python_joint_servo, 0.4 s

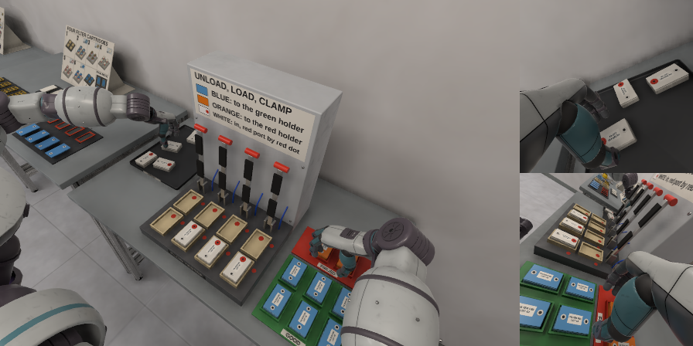R joints -10 101 53 86 131 -83 -70, 655 -558 96, 0 0 -100, 27 96 0, 63, tips 21 16 153, 30 99 155, 5 100 155. L joints 139 53 -100 103 61 -75 73, 846 276 24, 0 0 -100, -95 -31 0, 62, tips 22 -17 153, 29 -99 155, 5 -99 154. Torso joints 254. Base. Camera 224 -557 795, 62 35 -70, 54 -84 6
right.servo_j([-0.166, 1.756, 0.930, 1.507, 2.293, -1.447, -1.215])
right.gripper.move(0.063)
right.move_thumb(0.021, 0.016, 0.153)
right.move_index(0.030, 0.099, 0.155)
right.move_middle(0.005, 0.100, 0.155)
left.servo_j([2.431, 0.926, -1.750, 1.801, 1.073, -1.302, 1.274])
left.gripper.move(0.062)
left.move_thumb(0.022, -0.017, 0.153)
left.move_index(0.029, -0.099, 0.155)
left.move_middle(0.005, -0.099, 0.154)
torso.move(0.254)
base.move(0.000, 0.000, 0.000)

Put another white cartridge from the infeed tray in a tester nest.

left.servo_j([2.397, 0.930, -1.753, 1.806, 1.040, -1.282, 1.292])
left.gripper.move(0.058)
left.move_thumb(0.022, -0.020, 0.153)
left.move_index(0.029, -0.096, 0.155)
left.move_middle(0.005, -0.096, 0.154)
